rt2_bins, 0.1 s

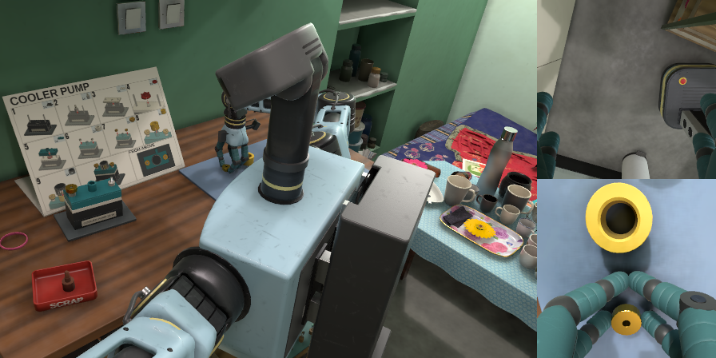R 422 -550 25, 0 0 -100, -92 39 0, 0, tips 18 -5 132, 19 9 132, -19 20 131, -19 -20 132. L 337 471 221, 0 0 -100, 0 -100 0, 112, tips 19 66 131, 19 -66 131, -19 -66 131, -19 66 131. Base. Camera -160 576 811, 32 -78 -55, -89 -44 11

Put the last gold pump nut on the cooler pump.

0 128 128 132 128 128 128 255 128 131 126 128 123 126 128 123 126 128 133 126 128 128 128 128 128 128 0 128 128 128 128 128 128 128 128 128 128 128 128 128 128 128
